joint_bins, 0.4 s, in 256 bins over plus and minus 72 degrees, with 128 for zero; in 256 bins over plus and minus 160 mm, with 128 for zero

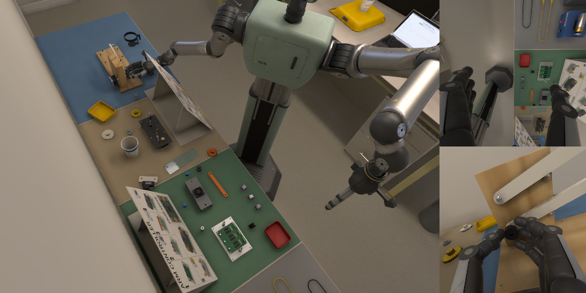R joints -31 12 82 56 -53 37 104, 96 -753 928, 81 -58 -7, -58 -78 -23, 24, tips 0 -22 146, 23 11 145, 0 19 146, -23 8 144. L joints 144 35 -144 85 -78 43 -96, 559 364 1327, 0 0 -100, 77 -63 0, 126, tips 0 76 145, 23 -74 147, 0 -74 147, -23 -74 147. Torso joints 899. Base. Camera 1077 73 2160, -52 -14 -84, -38 92 8

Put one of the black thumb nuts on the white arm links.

123 128 119 131 141 134 98 79 128 119 128 128 138 129 128 136 128 128 140 130 128 128 128 128 128 128 128 255 128 128 128 128 128 128 128 128 128 128 128 128 128 128 128 128
